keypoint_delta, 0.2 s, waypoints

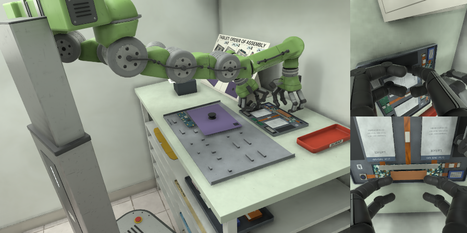R 415 513 983, 1 100 0, -32 0 95, 54, tips 18 -35 135, 18 34 135, -18 35 134, -18 -34 135. L 307 521 1040, 46 89 3, 87 -46 18, 0, tips 0 0 147, 18 -11 108, -18 -11 108, -18 11 108. Base. Camera 540, -6 45 89, 99 12 0

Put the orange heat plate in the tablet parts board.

R501495500500499496497499505t500500500i500500500m500500500r500500500 L499506500498501500498501500t500501500i500500500m500500500r500500501 B500500500
